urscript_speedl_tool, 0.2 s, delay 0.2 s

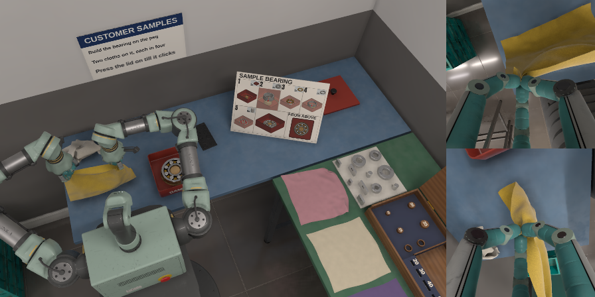R -418 1355 793, -4 100 9, -47 6 -88, 4, tips 0 -9 144, 9 4 144, -9 5 144. L -594 1324 725, -4 100 9, 82 -2 58, 0, tips 0 8 143, 9 -4 144, -6 -1 143. Base. Camera 1560, 0 84 54, 100 -1 0

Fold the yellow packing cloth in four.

speedl(in_tool([0.064, 0.060, 0.070, -0.05, 0.06, 0.00]), a=5) # right
rq_move(253) # right
set_thumb([0.000, 0.000, 0.000]) # right
set_index([0.000, 0.000, 0.000]) # right
set_middle([0.000, 0.000, 0.000]) # right
speedl(in_tool([-0.087, -0.020, 0.070, 0.02, -0.07, 0.00]), a=5) # left
rq_move(250) # left
set_thumb([0.000, 0.000, 0.000]) # left
set_index([0.000, 0.000, 0.000]) # left
set_middle([0.000, 0.000, 0.000]) # left
set_base([0.000, 0.000, 0.00])
